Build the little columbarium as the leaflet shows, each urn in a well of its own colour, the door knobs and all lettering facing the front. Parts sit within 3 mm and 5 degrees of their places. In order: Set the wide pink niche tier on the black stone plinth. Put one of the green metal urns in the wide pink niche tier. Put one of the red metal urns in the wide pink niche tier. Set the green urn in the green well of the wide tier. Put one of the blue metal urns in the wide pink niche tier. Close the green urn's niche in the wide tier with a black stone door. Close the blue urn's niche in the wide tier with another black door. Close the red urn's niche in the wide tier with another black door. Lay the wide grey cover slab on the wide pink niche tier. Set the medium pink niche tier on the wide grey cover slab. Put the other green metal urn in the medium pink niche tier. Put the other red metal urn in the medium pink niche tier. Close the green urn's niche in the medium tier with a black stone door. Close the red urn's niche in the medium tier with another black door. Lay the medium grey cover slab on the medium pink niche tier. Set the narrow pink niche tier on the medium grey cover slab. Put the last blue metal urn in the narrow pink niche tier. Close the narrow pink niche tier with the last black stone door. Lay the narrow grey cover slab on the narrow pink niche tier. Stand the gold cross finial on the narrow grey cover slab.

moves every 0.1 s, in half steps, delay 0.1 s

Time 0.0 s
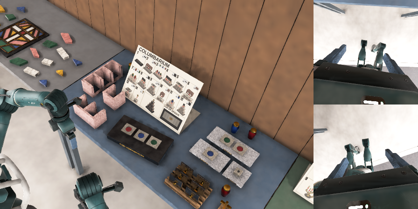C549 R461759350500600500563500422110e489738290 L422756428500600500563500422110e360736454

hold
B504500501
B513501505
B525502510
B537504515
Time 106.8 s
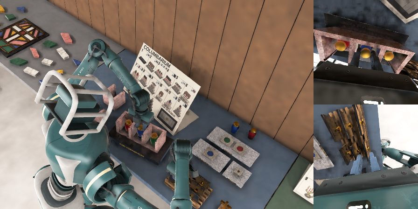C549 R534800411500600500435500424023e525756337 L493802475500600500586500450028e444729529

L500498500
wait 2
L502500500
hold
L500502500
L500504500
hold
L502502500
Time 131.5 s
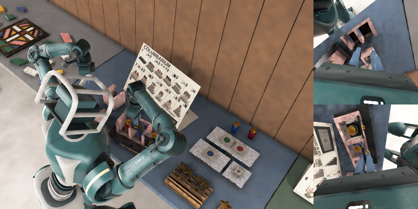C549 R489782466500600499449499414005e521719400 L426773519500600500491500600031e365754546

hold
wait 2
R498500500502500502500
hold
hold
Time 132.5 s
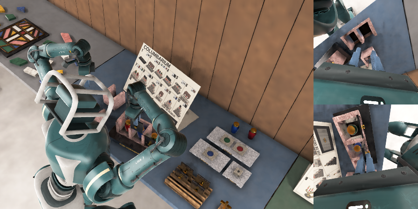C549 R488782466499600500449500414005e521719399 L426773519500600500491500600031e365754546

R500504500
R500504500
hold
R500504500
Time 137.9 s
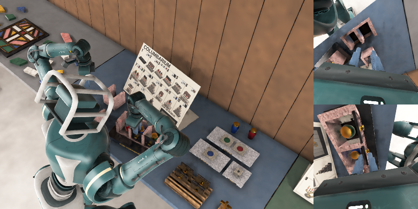C549 R489795466500600500450500414015e524723402 L426773519500600500491500600031e365754546

R549486455500504500504e515504437
R555498449500506500500
R555502447498506500500
R557502447498506500500
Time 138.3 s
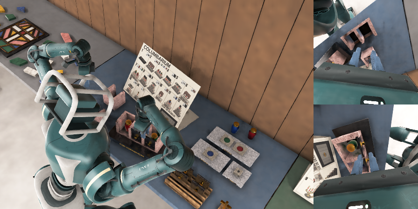C549 R500792456499600501447500415019e528724389 L426773519500600500491500600031e365754546

R559502447500506500500
R557502447500506500500e506522430
R557502447498506498503
R555502449498506498500
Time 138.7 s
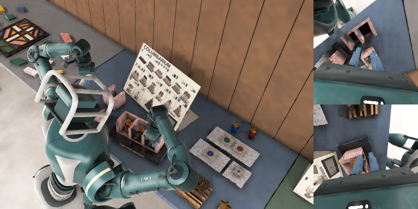C549 R512792444499600500443500418019e531730373 L426773519500600500491500600031e365754546

R555502449500506500497
R555500447500504500500
R557498445498504498500e491528441
R557500447498506498500
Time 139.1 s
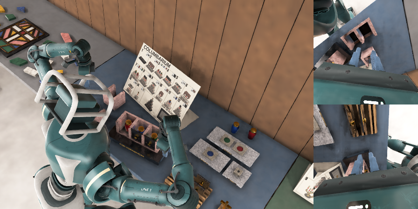C549 R524793433499600500440500420019e531737359 L426773519500600500491500600031e365754546

R557500451500506500500
R555502451500506500500
R546502456
R532500470498504500500
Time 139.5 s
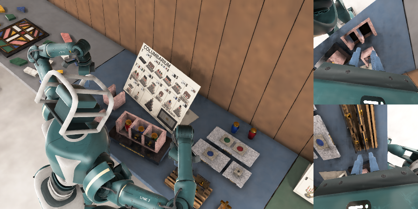C549 R536793422500600501436500423019e529744348 L426773519500600500491500600031e365754546

R519502485
R508508494
R502518498500500498500
R500532500e498504496
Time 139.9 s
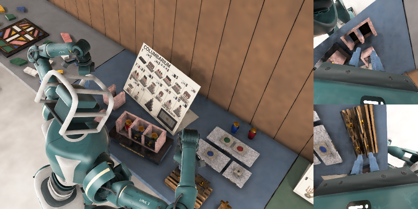C549 R540794419500600500435500424019e528747345 L426773519500600500491500600031e365754546

R498540500
R500544500
R500544498
R500544498
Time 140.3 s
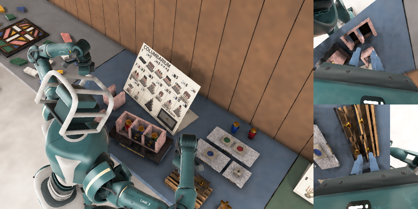C549 R540803418500600500435500424019e528749344 L426773519500600500491500600031e365754546

R498540500
R500528500
R500518500
hold
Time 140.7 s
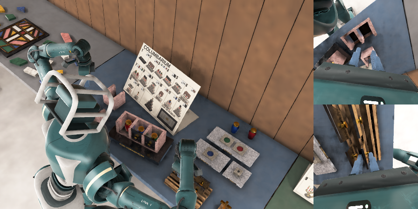C549 R540810418500600500435500424019e529752344 L426773519500600500491500600031e365754546

hold
R500500500500500500481
hold
hold
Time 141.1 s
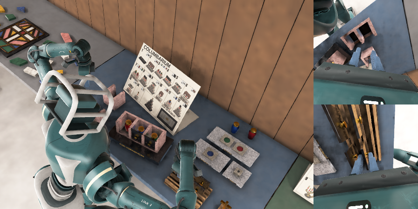C549 R540811418500600500435500424013e529753344 L426773519500600500491500600031e365754546

hold
hold
hold
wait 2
R500488500
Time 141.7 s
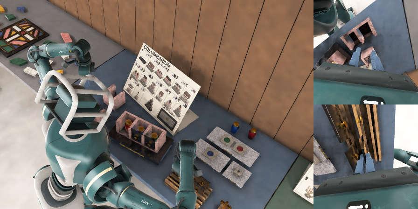C549 R540811418500600500435500424005e529753344 L426773519500600500491500600031e365754546

R500474500
R498454500
R498440500e494476502
R500430502
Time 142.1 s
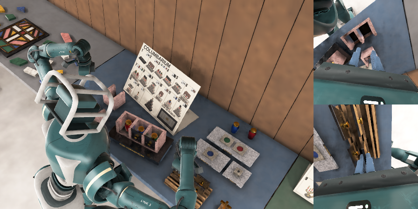C549 R540804418500600500435500424005e529751344 L426773519500600500491500600031e365754546

R502426502
R502424500
R500424502e491468510
R492428508
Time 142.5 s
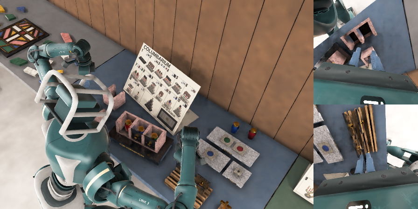C549 R540787418500600500435500424005e528746345 L426773519500600500491500600031e365754546

R483436517500498500500
R466460530500496500500
R452486543500496500500
R443498549500496500500e500466538
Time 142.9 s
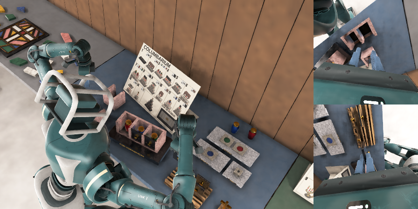C549 R534776423500600500437500423005e527739350 L426773519500600500491500600031e365754546

R441500549500496500500
R441500549500496500500
R439500551502496502500
R439500551502496502500e495466550
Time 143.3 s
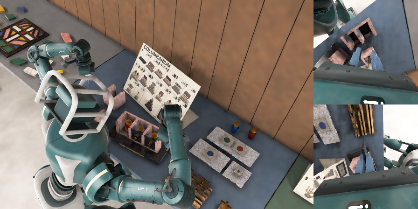C549 R522776435501600500439500421005e527731359 L426773519500600500491500600031e365754546

R443498549500496500500
R443496549500496500500
R443496549500496500500
R441498549502494500500e483470557
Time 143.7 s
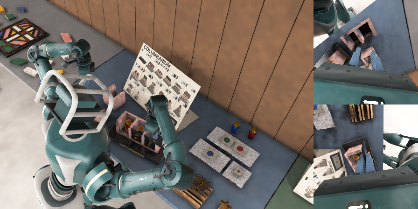C549 R509776445500600500442500419005e526724371 L426773519500600500491500600031e365754546

R439500549
R443500549500496502500
R443500549500496502500
R443500549500496500500e475478561
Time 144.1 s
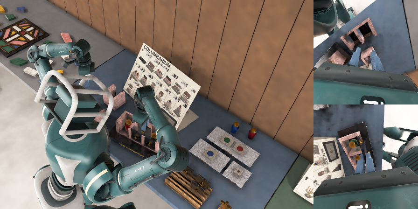C549 R496776456500600499445499417005e522718384 L426773519500600500491500600031e365754546

R441502549502496500500
R441502551502494500500
R443502551
R445500547500496500500e465490558
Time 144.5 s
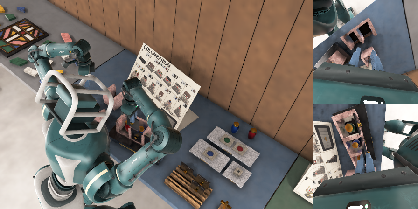C549 R483776467500600500447500415005e517715398 L426773519500600500491500600031e365754546

R452500541500496500500
R464500532
R477500521502498502500
R487504509
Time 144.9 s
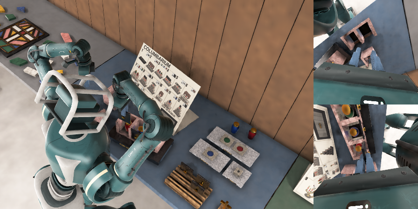C549 R474777476500600500449500414005e510713410 L426773519500600500491500600031e365754546

R496508500500500500500
R500518498
R500524500
R500520500
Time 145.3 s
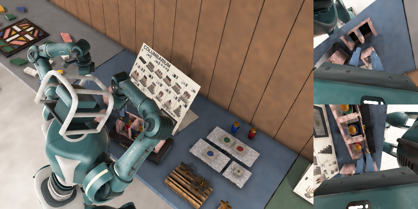C549 R472779476500600500449500414005e510714411 L426773519500600500491500600031e365754546

R500514500
hold
hold
hold
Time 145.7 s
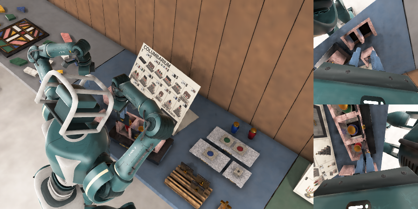C549 R472782476500600500449500414005e510715412 L426773519500600500491500600031e365754546

R500498498
R500500496
hold
R500502498
hold
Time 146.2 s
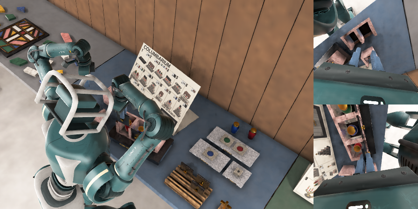C549 R472782476500600500449500414005e510714412 L426773519500600500491500600031e365754546

R500502498
R500504498e496494498
hold
R500502500
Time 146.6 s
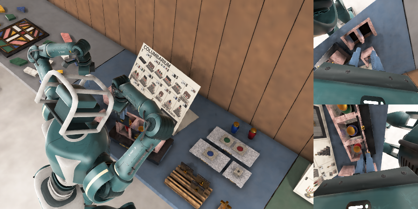C549 R473783475500600500449500414005e510714412 L426773519500600500491500600031e365754546

R500504500
R502504500
R502504502
R500504502
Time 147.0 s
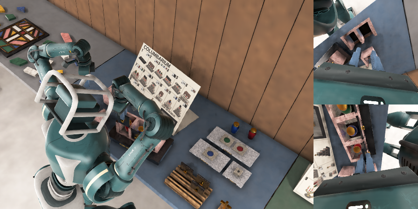C549 R473784475500600500449500414005e510714412 L426773519500600500491500600031e365754546

R500506500
R500508498
R500510498
R500510500
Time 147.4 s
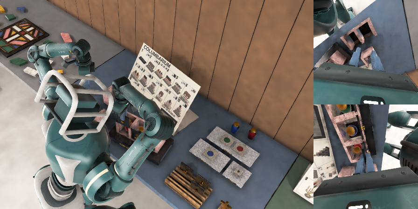C549 R473785475500600501449500414005e510714412 L426773519500600500491500600031e365754546

R500512500
R500512500
R500512500
R500510500
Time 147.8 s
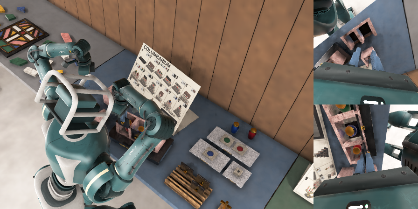C549 R473788475500600500450500414005e511715413 L426773519500600500491500600031e365754546

R500510500
R500510500
R500510500
R500510498
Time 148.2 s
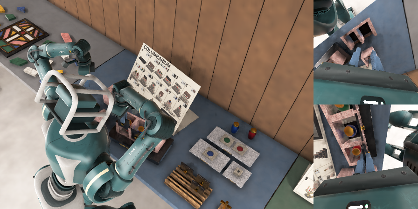C549 R473790475500600500449500414005e511716414 L426773519500600500491500600031e365754546

R500510498
R500510498
R500512498
R500512498
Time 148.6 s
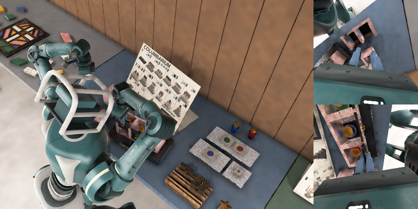C549 R473793475500600501449500414005e512716414 L426773519500600500491500600031e365754546

R500510498
R500510498
R500512498
R500512498
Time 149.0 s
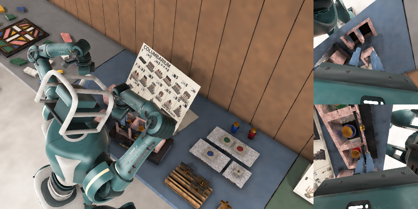C549 R473795475500600501449500414005e512717415 L426773519500600500491500600031e365754546

R500512498
R500512498
R500512498
R500512498
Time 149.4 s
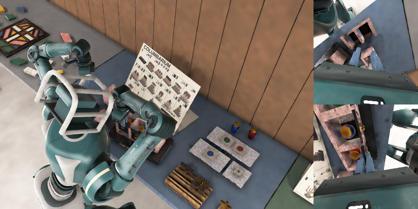C549 R473797475500600500449500414005e512718416 L426773519500600500491500600031e365754546

R500512498
R500512498
R500512498
R500512498
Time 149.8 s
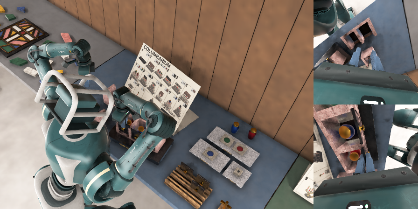C549 R473800475500600500449500414005e512718417 L426773519500600500491500600031e365754546

R500512498e496498502
R500512498
R500512498
R502512498
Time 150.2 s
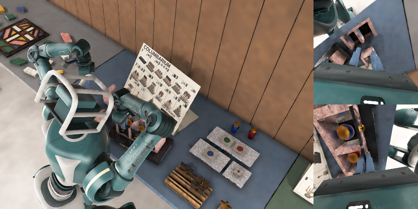C549 R473802475500600500449500414005e512718418 L426773519500600500491500600031e365754546

R500512498
R500500500
hold
R500500498
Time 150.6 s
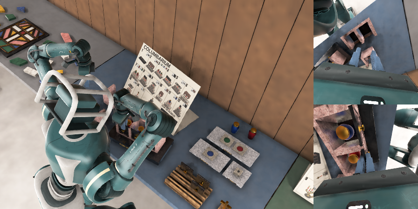C549 R473803476500600500449500414005e512719418 L426773519500600500491500600031e365754546

hold
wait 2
R500500498500500500515
R502500498500500500511
hold
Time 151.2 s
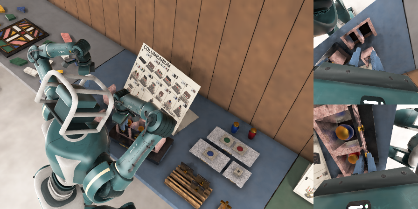C549 R473803475500600500449500414016e512719418 L426773519500600500491500600031e365754546

hold
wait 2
R500496500 L500496500
R500484500e500484500 L500484500e500484500
R500468500e500466502 L500468500e500468500
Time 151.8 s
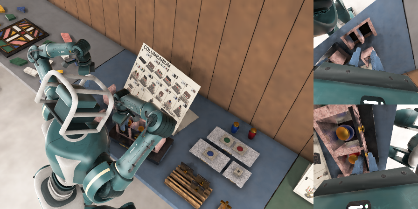C549 R473803475500600500449500414016e512719418 L426773519500600500491500600031e365753546

R498454500e500456500 L500456500e500456500
R498448500e500454496 L500448500e502452498
R500450500e498456496 L500450500e502452498
R500456500e500458498 L500456500e500456500
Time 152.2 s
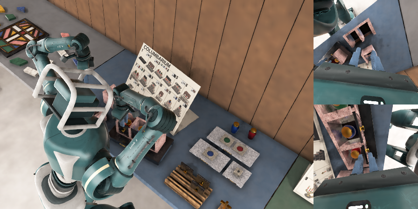C549 R473794475500600500449500414016e512710418 L426764519500600500491500600031e366745545

R500462500e500460502 L500462500e500460500
R500460500e500458500 L500460500e500460500
R500464500e500460502 L500462500e500462500
R500472500e500462506 L500472500e498468502
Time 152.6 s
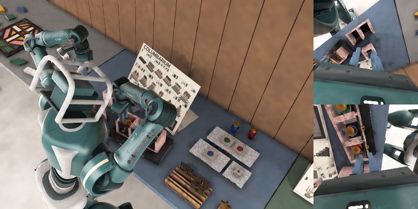C549 R473784475500600500449500414016e512701417 L426754519500600500491500600031e366735545

hold
L500500500
hold
hold
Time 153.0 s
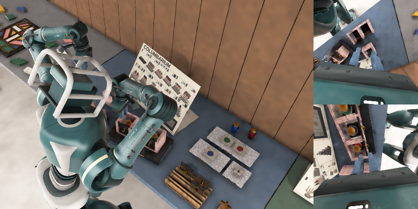C549 R473781475500600500449500414016e512696418 L426751519500600500491500600031e365731546

hold
hold
B500498506
B499494516
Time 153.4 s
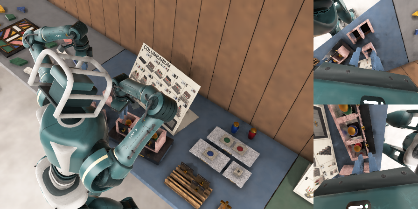C549 R473781475500600500450500414016e512696418 L426751519500600500491500600031e365731546

B498490528
B498487538
B498484548
B497480557
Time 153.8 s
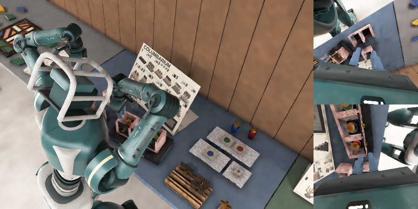C549 R470781475500600500458500409016e514696421 L419751515500600500482500598031e358731537

B497477565
B497475571
B497475574
B497474576
